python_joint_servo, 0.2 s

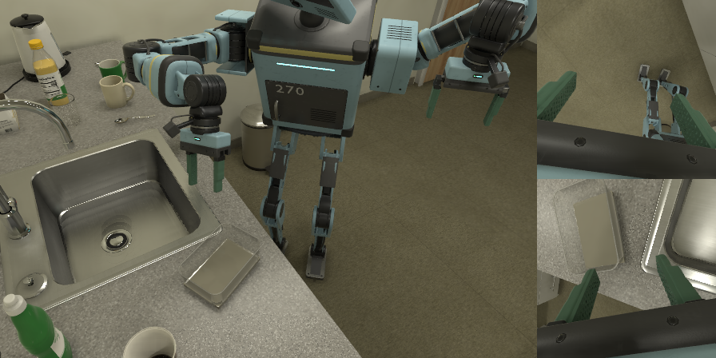R joints 125 33 -87 92 -101 82 -100, 615 -146 343, 43 6 -90, -30 -93 -21, 66. L joints 14 130 28 100 132 -95 26, 407 384 482, 0 0 -100, 0 -100 0, 110. Torso joints 431. Camera 1213 153 965, -71 -18 -68, -24 97 0
right.servo_j([2.175, 0.572, -1.523, 1.601, -1.759, 1.428, -1.747])
right.gripper.move(0.066)
left.servo_j([0.238, 2.275, 0.496, 1.745, 2.296, -1.655, 0.454])
left.gripper.move(0.110)
torso.move(0.431)

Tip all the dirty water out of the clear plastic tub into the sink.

right.servo_j([2.152, 0.464, -1.580, 1.481, -1.892, 1.388, -1.720])
right.gripper.move(0.055)
left.servo_j([0.237, 2.274, 0.496, 1.747, 2.296, -1.655, 0.454])
